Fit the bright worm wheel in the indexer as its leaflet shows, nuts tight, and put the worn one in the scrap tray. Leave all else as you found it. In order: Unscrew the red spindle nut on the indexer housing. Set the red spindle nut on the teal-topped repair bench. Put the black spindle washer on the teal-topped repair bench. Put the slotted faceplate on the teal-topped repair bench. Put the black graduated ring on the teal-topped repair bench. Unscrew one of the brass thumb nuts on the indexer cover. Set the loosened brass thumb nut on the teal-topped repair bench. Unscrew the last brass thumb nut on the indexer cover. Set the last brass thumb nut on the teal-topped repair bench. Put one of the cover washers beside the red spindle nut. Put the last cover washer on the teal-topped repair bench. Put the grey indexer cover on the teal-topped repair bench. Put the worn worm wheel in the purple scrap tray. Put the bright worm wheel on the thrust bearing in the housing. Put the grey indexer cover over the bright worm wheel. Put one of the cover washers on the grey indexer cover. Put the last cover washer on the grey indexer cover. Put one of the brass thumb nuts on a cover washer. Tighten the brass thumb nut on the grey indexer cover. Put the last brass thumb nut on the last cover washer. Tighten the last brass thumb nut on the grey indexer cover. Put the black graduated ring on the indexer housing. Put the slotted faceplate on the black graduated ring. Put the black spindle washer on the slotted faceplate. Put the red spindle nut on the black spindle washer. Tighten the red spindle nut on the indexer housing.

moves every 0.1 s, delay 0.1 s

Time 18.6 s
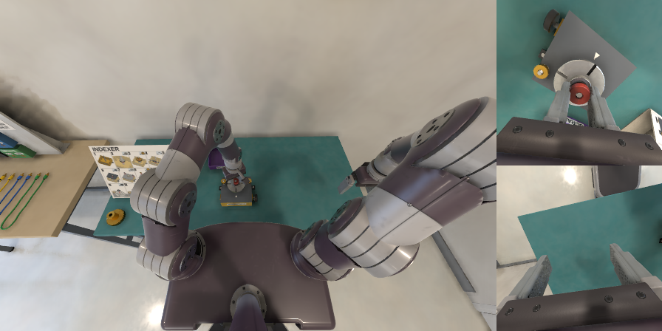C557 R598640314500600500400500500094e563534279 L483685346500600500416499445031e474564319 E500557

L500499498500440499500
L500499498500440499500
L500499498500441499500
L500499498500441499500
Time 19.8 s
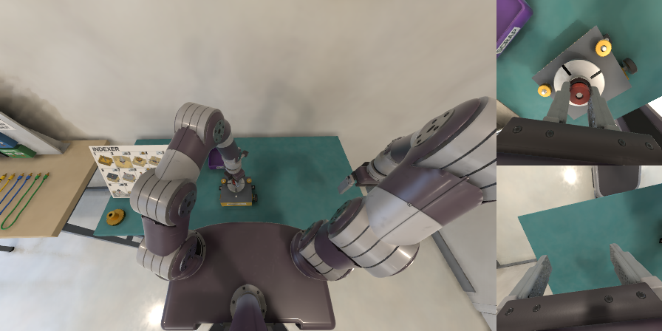C557 R598640314500600500400500500094e563534279 L483685346500600500570500429031e474564319 E500557

hold
hold
L499499499501505499500
L499499498501525500500
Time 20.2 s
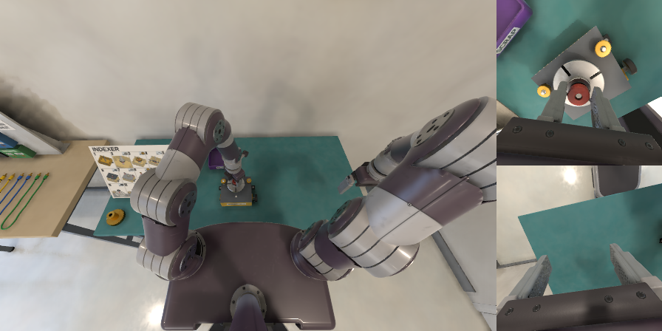C557 R598641314500600500400500500094e563534279 L483685346500600500570500428040e474564319 E500557

L499499498500547500500
L499499499500558500500
L499499500500559500500
L499499499500560500500
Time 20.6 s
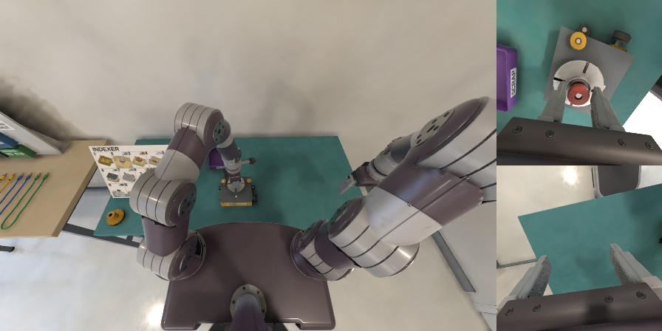C557 R598641314500600500400500500094e563534279 L483685346501600500508500400040e474564319 E500557

L499499498500560500500
L499499499500560500500
L499499499500559500500
L499499499500559500500
